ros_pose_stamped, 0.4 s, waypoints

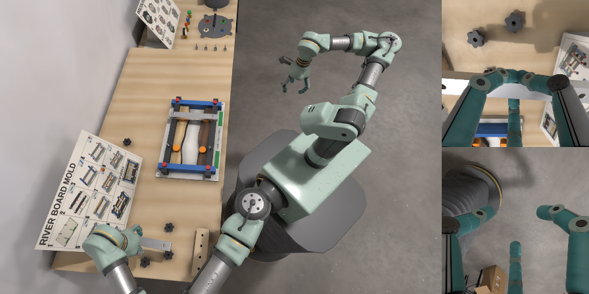R 334 -353 170, 0 0 -100, -29 -96 0, 64, tips 0 -40 147, 35 20 147, -35 20 146. L 228 574 142, 1 -1 -100, 26 97 -1, 16, tips 0 8 144, 5 0 144, -29 -20 146. Base. Camera 6 358 1002, 34 -27 -90, -65 -76 -1
right_pose: {position: {x: 0.3344, y: -0.3533, z: 0.1698}, orientation: {x: -0.989, y: 0.145, z: 0.000, w: 0.002}}
right_gripper: {position: 0.0640}
right_thumb: {thumb_x: 0.0000, thumb_y: -0.0400, thumb_z: 0.1469}
right_index: {index_x: 0.0347, index_y: 0.0200, index_z: 0.1468}
right_middle: {middle_x: -0.0347, middle_y: 0.0200, middle_z: 0.1465}
left_pose: {position: {x: 0.2282, y: 0.5740, z: 0.1421}, orientation: {x: 0.132, y: 0.991, z: -0.005, w: 0.003}}
left_gripper: {position: 0.0164}
left_thumb: {thumb_x: 0.0000, thumb_y: 0.0083, thumb_z: 0.1441}
left_index: {index_x: 0.0054, index_y: 0.0004, index_z: 0.1442}
left_middle: {middle_x: -0.0289, middle_y: -0.0195, middle_z: 0.1462}
base: {forward: 0.0000, left: 0.0000, turn_left: 0.000}

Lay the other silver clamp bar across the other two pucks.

right_pose: {position: {x: 0.3343, y: -0.3534, z: 0.1702}, orientation: {x: -0.989, y: 0.145, z: 0.000, w: 0.002}}
right_gripper: {position: 0.0639}
right_thumb: {thumb_x: 0.0000, thumb_y: -0.0408, thumb_z: 0.1464}
right_index: {index_x: 0.0351, index_y: 0.0202, index_z: 0.1465}
right_middle: {middle_x: -0.0352, middle_y: 0.0204, middle_z: 0.1465}
left_pose: {position: {x: 0.3214, y: 0.4276, z: 0.1511}, orientation: {x: 0.132, y: 0.991, z: -0.008, w: 0.005}}
left_gripper: {position: 0.0234}
left_thumb: {thumb_x: 0.0000, thumb_y: -0.0166, thumb_z: 0.1261}
left_index: {index_x: -0.0279, index_y: 0.0157, index_z: 0.1123}
left_middle: {middle_x: 0.0093, middle_y: 0.0049, middle_z: 0.1223}
base: {forward: 0.0000, left: 0.0001, turn_left: 0.000}
